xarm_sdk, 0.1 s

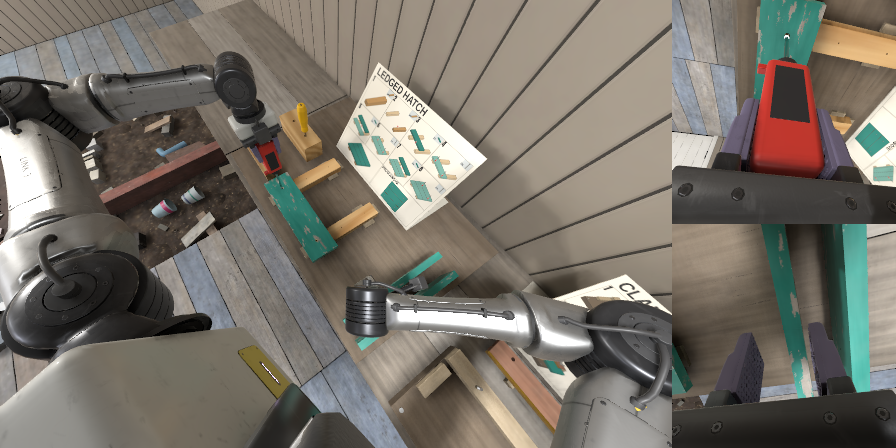R 298 -8 152, 30 -8 -95, -29 -96 -1, 42. L 383 435 255, -4 -13 -99, 97 -25 0, 42. Base. Head 41 68. Camera 204 39 719, 29 25 -93, 66 -75 0
right.set_servo_cartesian([297.9, -7.8, 151.9, -179.6, -18.2, -17.0])
right.set_gripper_position(378)
left.set_servo_cartesian([383.4, 434.5, 254.7, -179.8, 7.9, 75.3])
left.set_gripper_position(378)
base.move(0.0, 0.0, 0.0)
head.move(41.2, 67.8)

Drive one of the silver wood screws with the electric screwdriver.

right.set_servo_cartesian([296.8, -9.5, 151.7, -179.6, -18.2, -17.0])
left.set_servo_cartesian([381.7, 431.7, 241.7, -180.0, 7.5, 74.4])
left.set_gripper_position(280)
